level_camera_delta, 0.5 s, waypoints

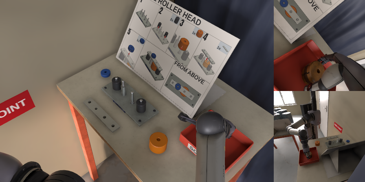R 243 710 437, 0 100 0, 76 0 65, 69, tips 13 -2 105, 20 80 106, 5 80 105, -8 34 52. Base. Camera 747, 0 75 67, 100 0 0

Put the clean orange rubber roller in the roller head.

R500486501500500500501t500499500i500500500m500501500r500499504 B500500500
